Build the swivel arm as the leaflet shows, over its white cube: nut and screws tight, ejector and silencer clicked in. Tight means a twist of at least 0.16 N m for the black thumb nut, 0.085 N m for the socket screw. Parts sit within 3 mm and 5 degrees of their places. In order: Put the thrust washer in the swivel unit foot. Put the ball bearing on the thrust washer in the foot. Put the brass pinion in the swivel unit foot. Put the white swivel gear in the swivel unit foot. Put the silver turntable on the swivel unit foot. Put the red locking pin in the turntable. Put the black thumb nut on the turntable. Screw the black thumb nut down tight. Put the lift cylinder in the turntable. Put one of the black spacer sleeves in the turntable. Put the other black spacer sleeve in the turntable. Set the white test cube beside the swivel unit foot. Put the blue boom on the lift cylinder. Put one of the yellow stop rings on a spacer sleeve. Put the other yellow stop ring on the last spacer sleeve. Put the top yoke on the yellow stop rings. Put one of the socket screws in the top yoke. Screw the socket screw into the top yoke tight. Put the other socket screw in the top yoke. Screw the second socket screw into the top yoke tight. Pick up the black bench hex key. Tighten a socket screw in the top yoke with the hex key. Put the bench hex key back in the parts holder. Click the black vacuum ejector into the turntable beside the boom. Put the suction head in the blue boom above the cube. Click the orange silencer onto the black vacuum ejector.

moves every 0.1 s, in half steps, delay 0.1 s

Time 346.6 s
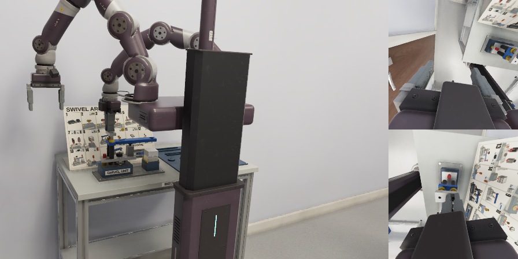C513 R414591599500600500444500583009e465487600 L365565558500600499586500551094e411454554

R504498499499616498500
R504498499500618500500
R504498499502616499500
R504498499502616499500
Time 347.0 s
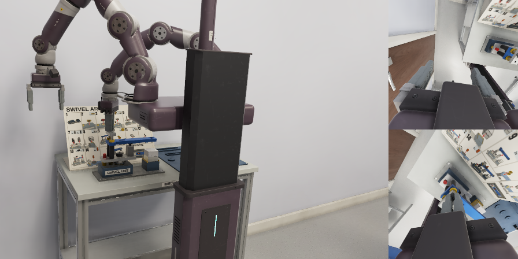C513 R414591599500600499518500598009e465487600 L365565558500600499586500551094e411454554

R504498499500616500500
R502498499500616500500
R502498499500616500500
R504498499500618500500
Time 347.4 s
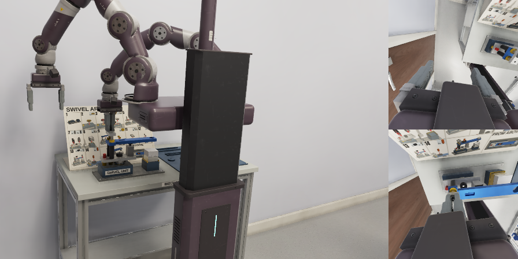C513 R414591599501600500587499548009e465487600 L365565558500600499586500551094e411454554

R504498499500616500500
R504498499502616499500
R504498499502616499500
R504498499500616500500
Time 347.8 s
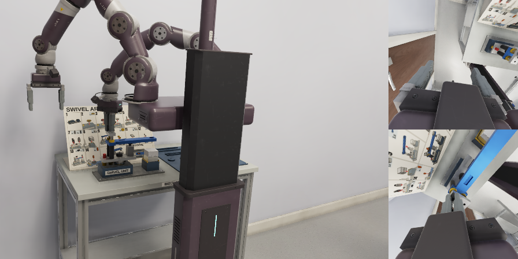C513 R414591599501600500593499462009e465487600 L365565558500600499586500551094e411454554

R504498499500614500500
R504498499500592500500e493496498 Le499502498
R503498497500568500500
R503498497500536500500
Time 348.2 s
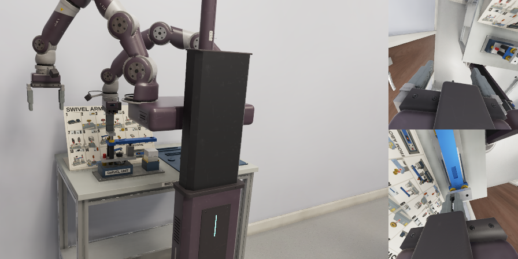C513 R414591599500600499537499407009e465486600 L366565558500600499586500551094e411454554

R504498499500514500500
R504498499500502500500
hold
R504498499500500500514
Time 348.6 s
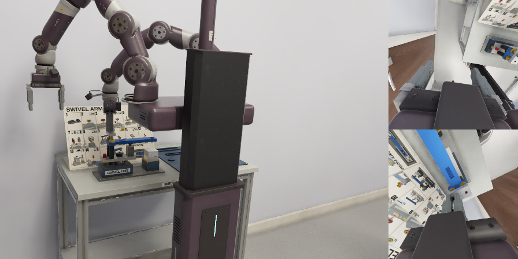C513 R414591599500600500521500402008e465486600 L365565558500600499586500551094e411454554

R502498499500500500509
R502498499
hold
R504496499
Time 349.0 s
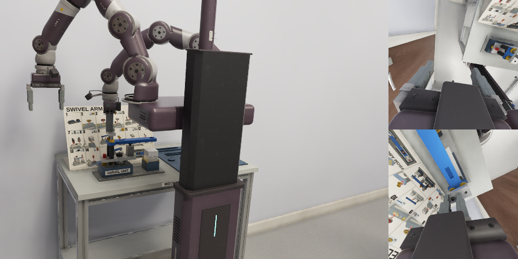C513 R414591599500600500521500402017e465486600 L365565558500600499586500551094e411454554

R504480499
R509468501500498500500
R537476515500482500500
R569496527500464500503
